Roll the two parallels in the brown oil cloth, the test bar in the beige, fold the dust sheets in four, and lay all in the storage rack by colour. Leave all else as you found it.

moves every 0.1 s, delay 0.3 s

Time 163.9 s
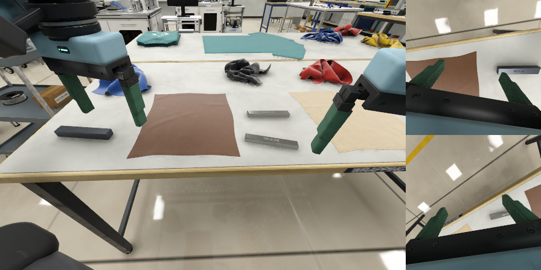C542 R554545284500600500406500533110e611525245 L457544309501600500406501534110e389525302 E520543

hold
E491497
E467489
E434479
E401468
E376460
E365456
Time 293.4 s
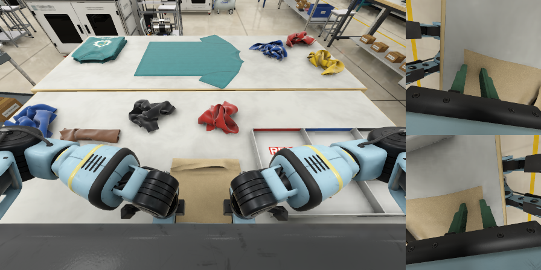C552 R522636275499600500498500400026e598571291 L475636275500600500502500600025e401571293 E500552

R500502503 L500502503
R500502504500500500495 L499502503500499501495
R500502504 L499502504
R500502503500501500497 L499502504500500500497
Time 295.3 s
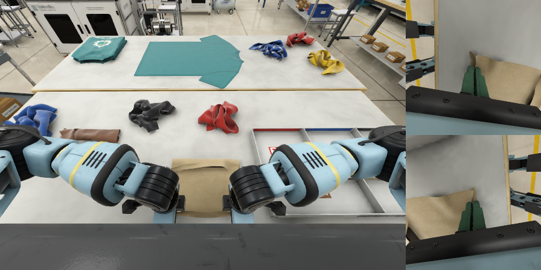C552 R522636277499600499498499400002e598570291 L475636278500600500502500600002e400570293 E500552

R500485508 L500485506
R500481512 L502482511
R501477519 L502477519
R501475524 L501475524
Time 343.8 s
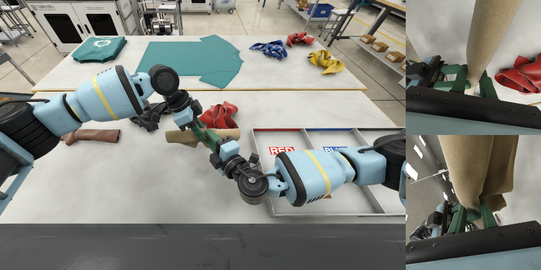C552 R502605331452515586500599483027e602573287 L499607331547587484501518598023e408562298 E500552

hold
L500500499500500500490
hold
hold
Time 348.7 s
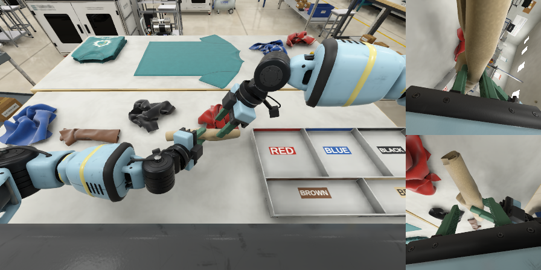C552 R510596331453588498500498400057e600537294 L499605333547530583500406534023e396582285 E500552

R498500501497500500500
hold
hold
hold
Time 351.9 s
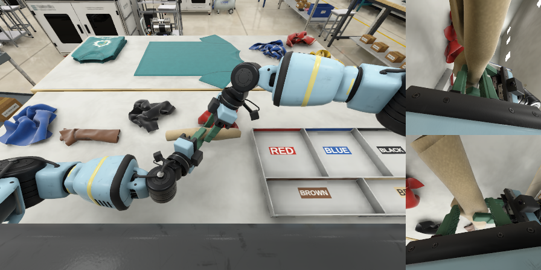C552 R501606332453587484500482402057e590543299 L499605333547517586501402519023e397586283 E500552

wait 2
R500500499500500500497
hold
R500500500
R500500500500500500491
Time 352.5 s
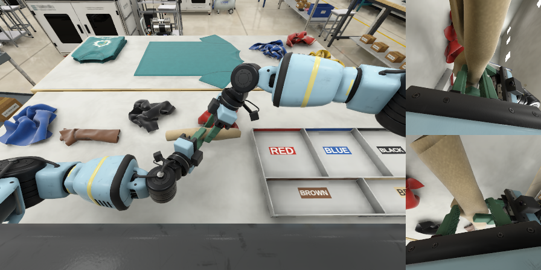C552 R501606332453587484500482402057e590543299 L499605333547517586501402519023e397586283 E500552

hold
hold
hold
hold
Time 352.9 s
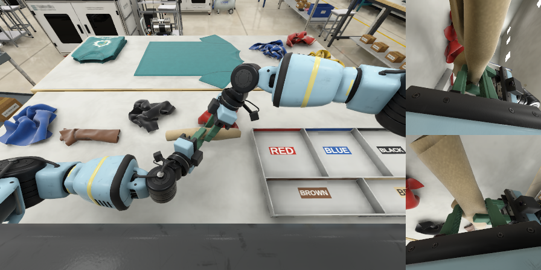C552 R501607332453587484500482402045e590544299 L499605333547517586501402519023e397586283 E500552

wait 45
R500499500500500500490
hold
hold
L500499499
R500500500501500500490
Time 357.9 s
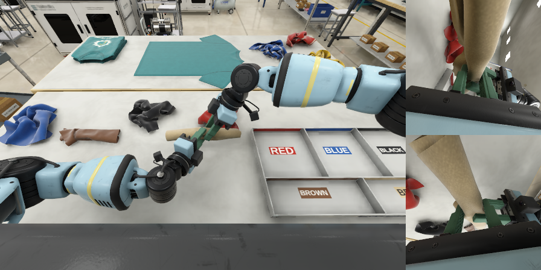C552 R501606332453587484500482402036e590543299 L499605333547517587501402519023e397586283 E500552

hold
hold
R500500500500500500490
R500500500500500500490
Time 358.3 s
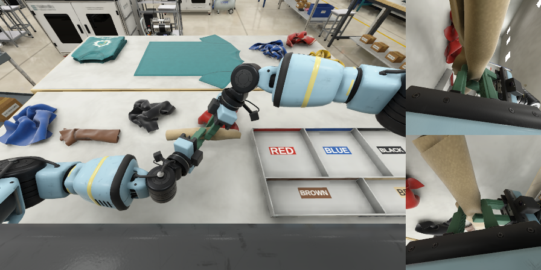C552 R501606332453587485500483401030e590543299 L499605333547517587501402519023e397586283 E500552

hold
hold
hold
hold
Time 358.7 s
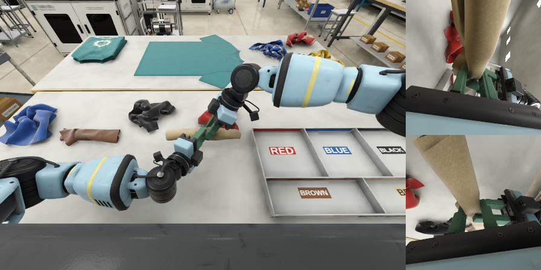C552 R501606332453587485500483401028e590543299 L499605333547517587501402519023e397586283 E500552

hold
hold
hold
hold
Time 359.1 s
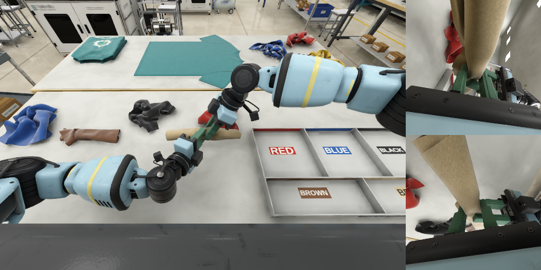C552 R501606332453587485500483401028e590543299 L499605333547517586501402519023e397586283 E500552

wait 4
L500499499501500500521
hold
R499499500500500500490
hold
L499500500
hold
L500500500
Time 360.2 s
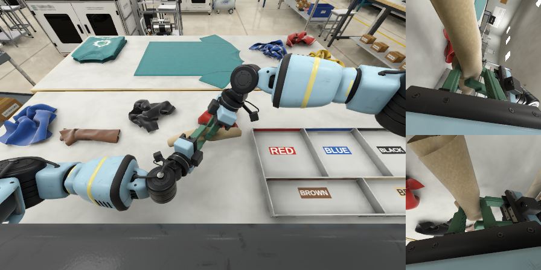C552 R501607332454587485500483401028e590543299 L499605333547516587501402518044e397586283 E500552

hold
hold
hold
hold
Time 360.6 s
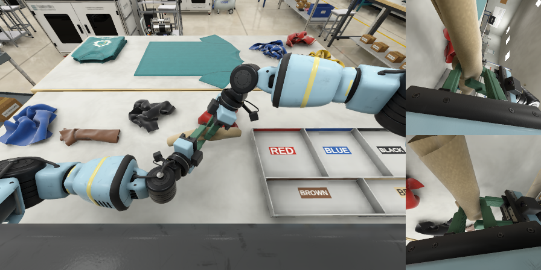C552 R501607332454587485500483401028e590543299 L499605333547516587501402518044e397586282 E500552

hold
hold
L500501499
hold
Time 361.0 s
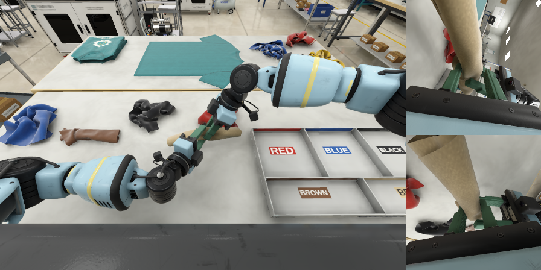C552 R501607332454587485500483401028e590543299 L499605333547516587501402518044e397586282 E500552

hold
hold
hold
hold
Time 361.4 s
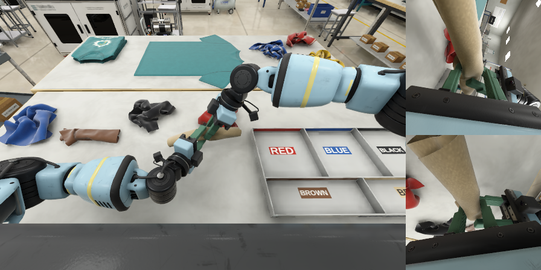C552 R501607332454587485500483401028e590543299 L499605333547516587501402518044e397586282 E500552

L498499496
L496499491e495498498
L493498486500500499500e492498496
L491497483499500499500
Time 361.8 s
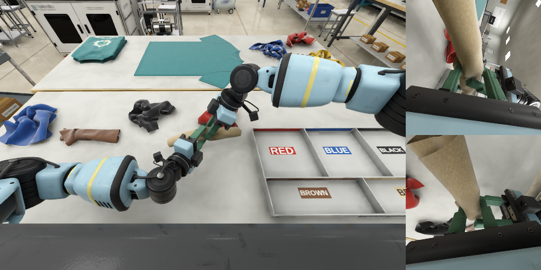C552 R501607332454587485500483401028e590543299 L499605333547516587501402518044e396586282 E500552

L489497485497500500500
L489495490495499501500
R501499499502500501500 L488494495491498501500
R501500498 L486493497487497501500
